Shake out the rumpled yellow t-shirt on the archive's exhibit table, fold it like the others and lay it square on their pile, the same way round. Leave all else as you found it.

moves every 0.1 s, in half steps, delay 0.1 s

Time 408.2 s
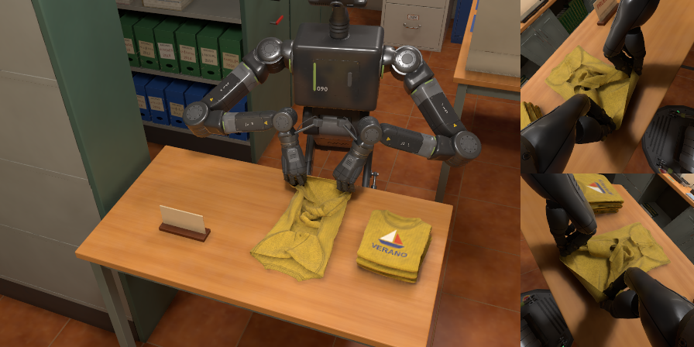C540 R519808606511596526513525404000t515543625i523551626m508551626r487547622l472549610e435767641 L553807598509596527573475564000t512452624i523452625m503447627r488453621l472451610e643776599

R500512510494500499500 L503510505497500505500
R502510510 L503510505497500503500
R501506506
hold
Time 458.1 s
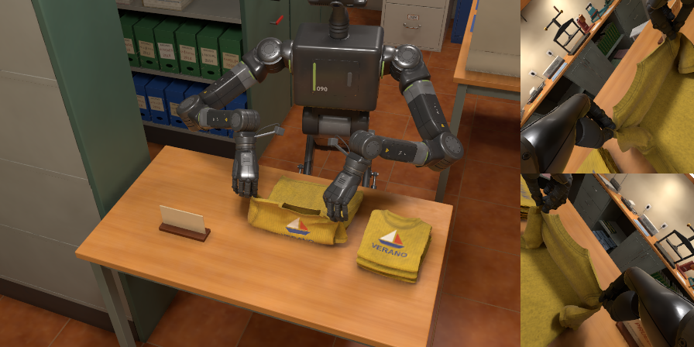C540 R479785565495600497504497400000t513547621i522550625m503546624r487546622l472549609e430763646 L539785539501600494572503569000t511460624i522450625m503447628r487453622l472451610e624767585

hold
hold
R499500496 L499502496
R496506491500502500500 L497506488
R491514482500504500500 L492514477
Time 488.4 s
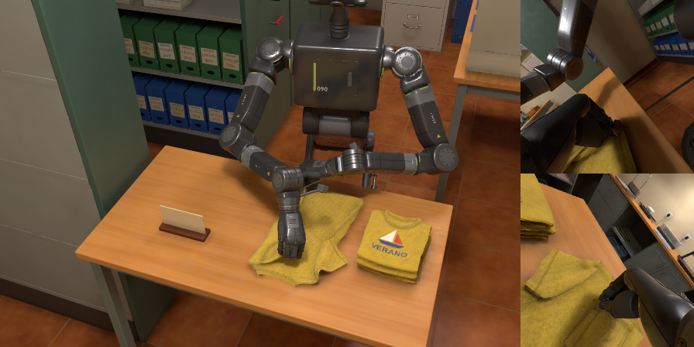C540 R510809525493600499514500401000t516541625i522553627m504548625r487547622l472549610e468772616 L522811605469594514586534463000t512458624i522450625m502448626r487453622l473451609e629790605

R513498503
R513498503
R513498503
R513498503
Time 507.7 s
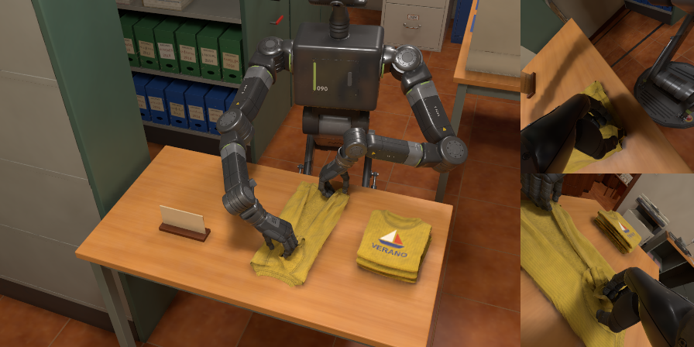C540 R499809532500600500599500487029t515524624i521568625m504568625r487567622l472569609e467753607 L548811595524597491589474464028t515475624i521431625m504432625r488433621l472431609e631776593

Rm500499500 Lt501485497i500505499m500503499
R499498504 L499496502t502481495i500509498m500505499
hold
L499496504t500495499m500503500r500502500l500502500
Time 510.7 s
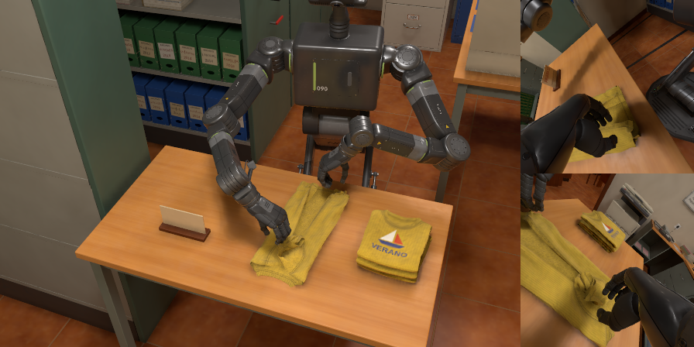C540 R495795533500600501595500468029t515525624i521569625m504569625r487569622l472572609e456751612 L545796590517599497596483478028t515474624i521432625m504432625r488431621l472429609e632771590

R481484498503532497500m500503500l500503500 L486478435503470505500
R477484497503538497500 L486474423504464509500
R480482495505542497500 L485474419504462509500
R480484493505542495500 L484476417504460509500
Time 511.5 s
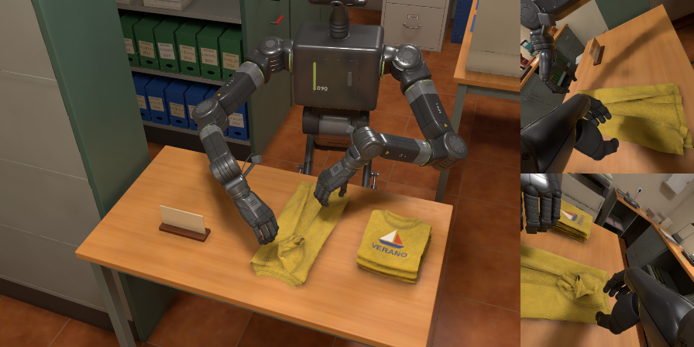C540 R488791531506600505570499428037t515521624i521573625m504573625r487574622l472576609e447749618 L539789563507599509597491521038t515479624i521427625m504427625r488426622l472424609e627768587

R483494490503542497500 L482494416504462507500
R485494487503542495500 L478496417503464505500
R483496488505542495500 L472498418503464505500
R482496486505544495500 L464498418503464503500
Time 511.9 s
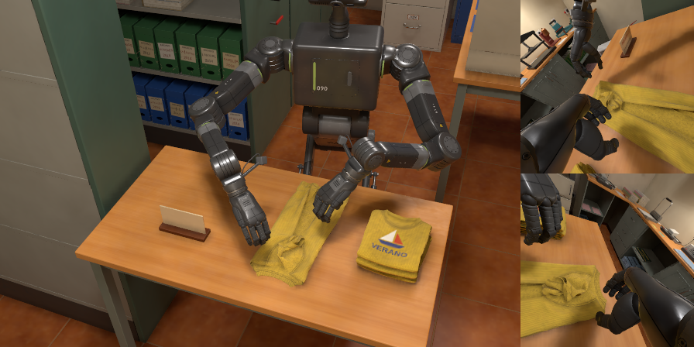C540 R484790528511599506543501410037t515521624i521573625m504573625r487574622l472576609e444749620 L534788544499599514588494548038t515479624i521427625m504427625r488426621l472424609e619765584

R484496485505542495500 L460498419503466503500
R486496485505542495500 L456498420503466503500
R488496482505542495500 L454498419501466504500
R491496482503542497500 L454498419501466504500
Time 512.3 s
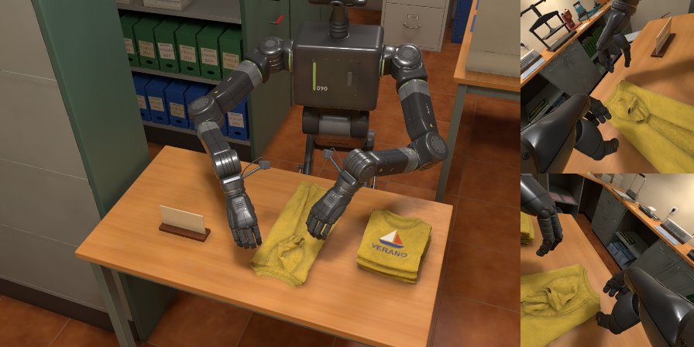C540 R481790525517598506515503401037t515521624i521573625m504573625r487574622l472576609e445748620 L526788528493598517574494567038t515479624i521427625m504427625r488426621l472424609e606761581

R493498481503540497500e509490487 L454500421501466504500
R498504484501538498500 L454506423501468504500
R500508484501534498500 L456514428501470504500
R503508487500526498500 L464514445499476502500e418446503
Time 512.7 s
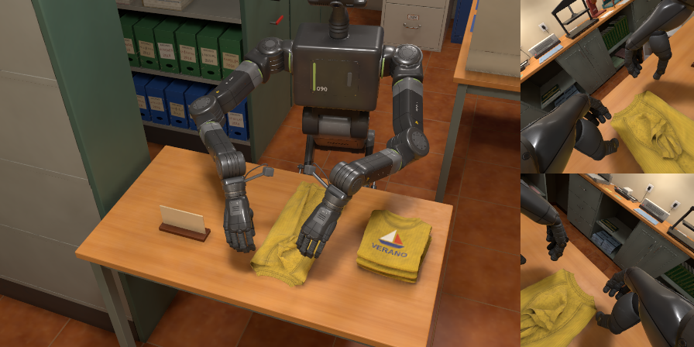C540 R479790521520598503492505400037t515521624i521573625m504573625r487574622l472576609e446747618 L518789514488598517560494580038t515479624i521427625m504427625r488426621l472424609e594755579

R502504491500518498500 L475512463498482500500e436448507
R501502498 L487504481
hold
L502498500
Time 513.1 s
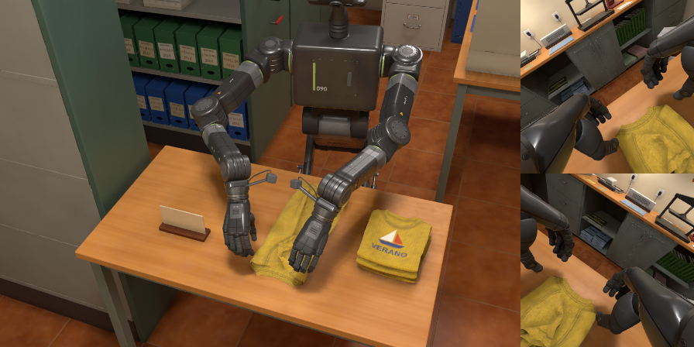C540 R479792519522598501478505403037t515521624i521573625m504573625r487574622l472576609e448747617 L512792505485598515550494587038t515479624i521427625m504427625r488426621l472424609e580746580

hold
hold
hold
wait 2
L505498505
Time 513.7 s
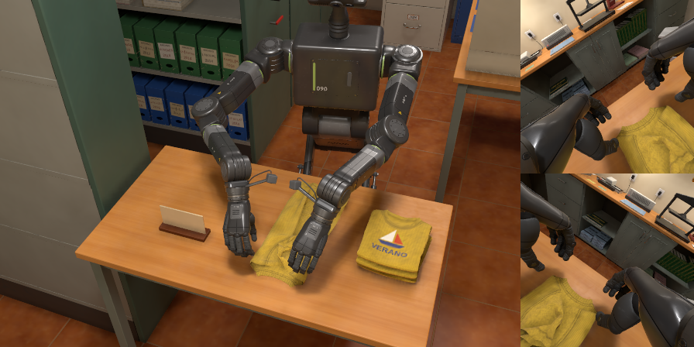C540 R479792519522598501479505402037t515521624i521573625m504573625r487574622l472576609e448747617 L512792505485598515550494587038t515479624i521427625m504427625r488426621l472424609e580745580

R504498501
L505496505
hold
R503496503
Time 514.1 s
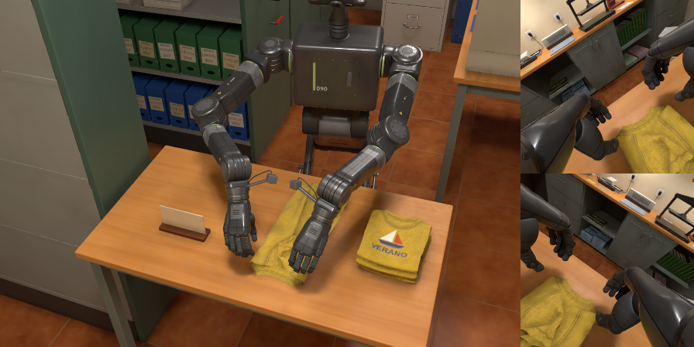C540 R480792518522598501479505402037t515521624i521573625m504573625r487574622l472576609e448747617 L512792505485598515550494587038t515479624i521427625m504427625r488426621l472424609e581746580

hold
R502502501e506518499 L503504503e498512500
R502520501e512554497 L503520503e496536501
R502542501502500500500e517590496 L503542503e494564499
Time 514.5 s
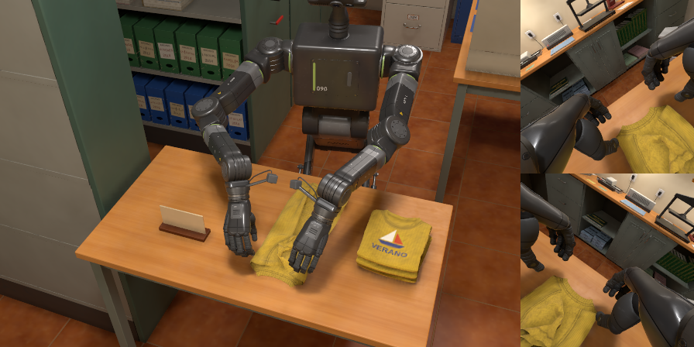C540 R480792519521598500479505402037t515521624i521573625m504573625r487574622l472576609e448748617 L512792505485598515550495587038t515479624i521427625m504427625r488426621l472424609e581747580

R502554501e519606495 L502554501e492578500
R500556500e521606495 L502556501e493582498
R502546501e519598493 L502546501e495578497
R501530504e517586492 L503528503e495574495
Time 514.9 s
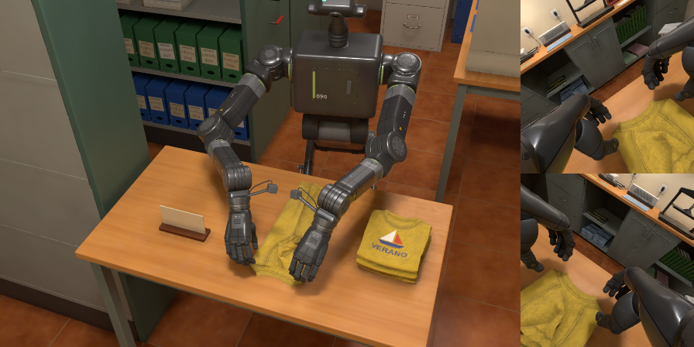C540 R480802518522598501479506402037t515521624i521573625m504573625r487574622l472576609e451767617 L512802505485598515550494587038t515479624i521427625m504427625r488426621l472424609e580761580

R503508503e516564490 L503506503e493554496
Re513534493 Le494524499
R502492501498500500500
hold
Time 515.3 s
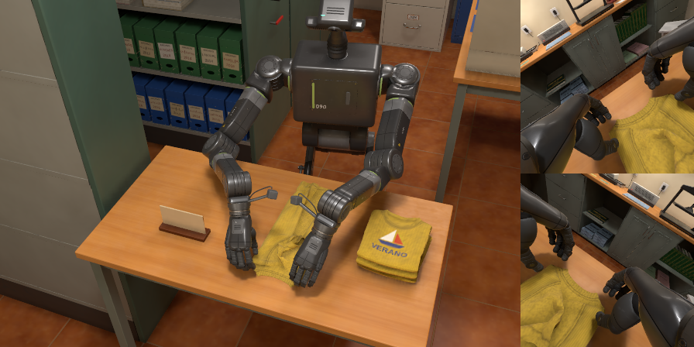C540 R479805519522598501479506402037t515521624i521573625m504573625r487574622l472576609e454780615 L512805505485598515549495587038t515479624i521427625m504427625r488426621l472424609e580772579

hold
hold
R502506500 L500506500
R504512499 L500512498500500502500
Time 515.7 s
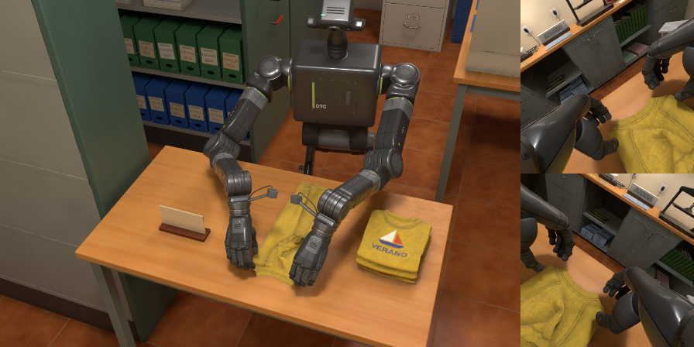C540 R480806519522598500478505402037t515521624i521573625m504573625r487574622l472576609e454780615 L512805505485598515550494587038t515479624i521427625m504427625r488426621l472424609e579772579

R504516499500500502500 L500518498e500494498
R504516499 L500518498e501492498
R501516498 L500518498e501492498
R502516500500502500500 L498516499e498490500
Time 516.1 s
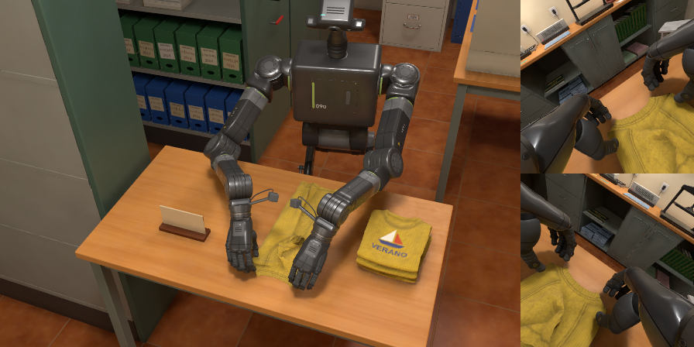C540 R480809518521598501479505402037t515521624i521573625m504573625r487574622l472576609e454781615 L512809504485598515550494587038t515479624i521427625m504427625r488426621l472424609e579771579

hold
R502502501
hold
hold
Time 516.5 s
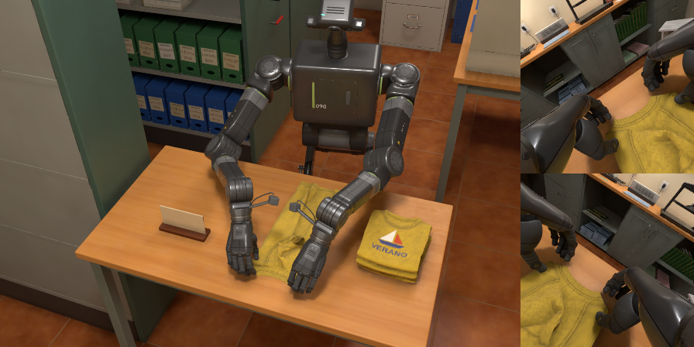C540 R480811518521598501478505403037t515521624i521573625m504573625r487574622l472576609e455782616 L511811504485598515550495587038t515479624i521427625m504427625r488426621l472424609e579771579

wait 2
R502498501 L503500503
R502502501 L503502503
R502504501 L502504501
R502504501 L502504501e503494497
R502504501 L502504501e508492498
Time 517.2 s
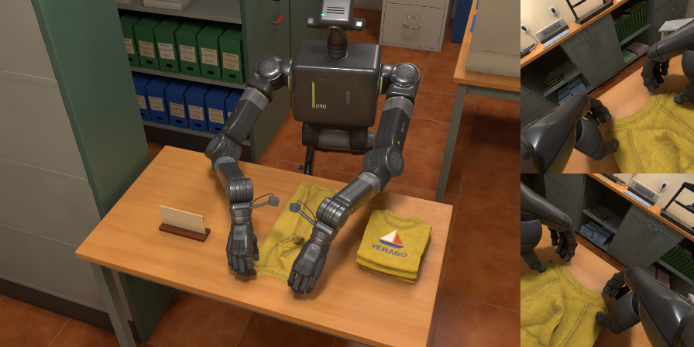C540 R480812518521598501478505403037t515521624i521573625m504573625r487574622l472576609e455782616 L511812504485598515550495587038t515479624i521427625m504427625r488426621l472424609e579771579

R500504502 L504504501e508494498
R500504502 L503504503e504496499
R500504502 L503506503e502498500
R502506501 L503504503e502496500
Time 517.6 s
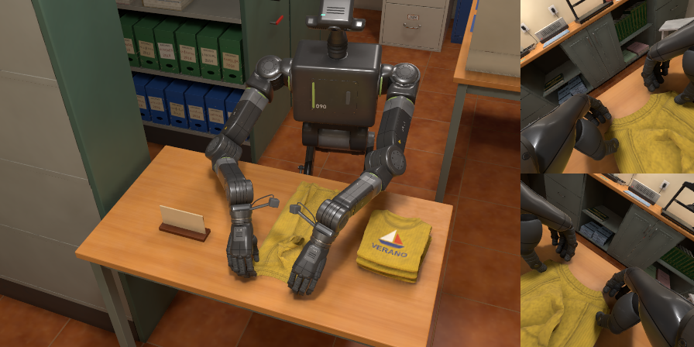C540 R480813518521598501478505403037t515521624i521573625m504573625r487574622l472576609e455783616 L511813504484598515550495587038t515479624i521427625m504427625r488426621l472424609e581770578

R502506501 L502504501e502494500
R503508503 L502506501e502494501
R502498501 L502498501e496500501
Lm500499501r499499500e495502503
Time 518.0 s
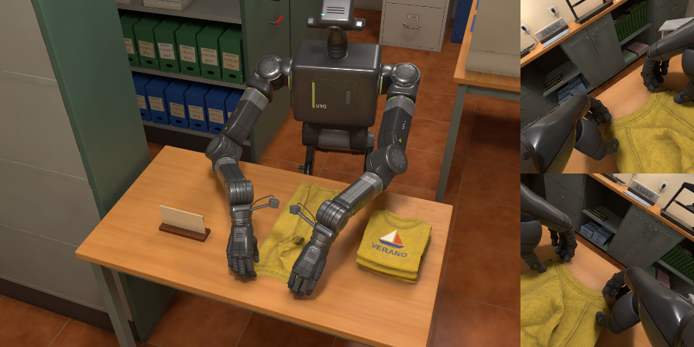C540 R480813518521598500478505403037t515521624i521573625m504573625r487573621l472576609e455783616 L511814504484598514550495587037t515479624i521427625m504427625r488427621l472424609e581769578

hold
Lt500501500
Rr500501500
hold
Rr501501500
R503500503 L503500503
R503502503r500501500 L501502504
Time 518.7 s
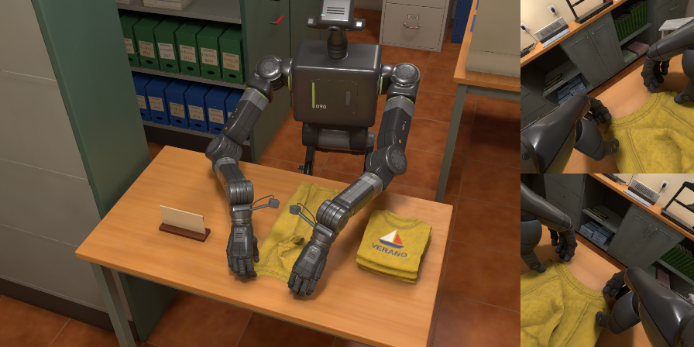C540 R480813518521598500478505403037t515521624i521573625m504573625r488574621l472576609e455783616 L511813504484598515550495587038t515480624i521427625m504427625r487426621l472424609e581770578

Rr500501500
hold
R502504501 L501504504m500498501
hold
Rm500501501
Rr499501501 Lt500499500r501500500
